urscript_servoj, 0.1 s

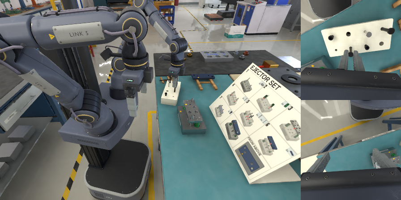R joints -18 -10 -1 103 -19 93 17, 302 -242 281, 0 0 -100, 0 100 0, 110. L joints 11 20 30 113 -33 61 21, 389 164 96, 0 0 -100, 28 96 0, 12. Torso joints 480. Base. Camera 433 -616 589, -19 76 -62, 97 22 -2
servoj([-0.3121, -0.1773, -0.0159, 1.7961, -0.3375, 1.6271, 0.2955]) # right
rq_move(0) # right
servoj([0.1955, 0.3455, 0.5294, 1.9775, -0.5824, 1.0620, 0.3733]) # left
rq_move(227) # left
set_torso([0.480])
set_base([0.000, 0.000, 0.0000])

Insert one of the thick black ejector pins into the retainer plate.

servoj([0.1944, 0.3282, 0.5369, 1.9641, -0.5644, 1.0876, 0.3601]) # left
rq_move(255) # left
